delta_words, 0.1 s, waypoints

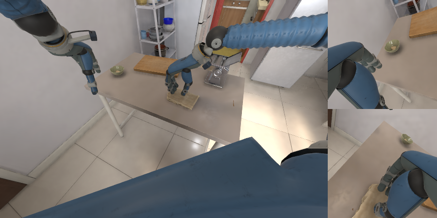R 82 452 545, 6 100 -2, -89 7 46, 35, tips 26 44 198, 37 106 200, 7 105 199, -22 106 194. L -347 353 520, 0 100 0, 32 0 -95, 154, tips 26 17 196, 37 -167 198, 7 -168 200, -22 -169 194. Camera 520, 0 75 67, 100 0 0

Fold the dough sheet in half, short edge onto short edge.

R right 49 down 3 near 11 tipaway 2 cw 1 tipleft 5 open 9t501495500i500505500m500506500r500506500 L right 0 tipaway 0
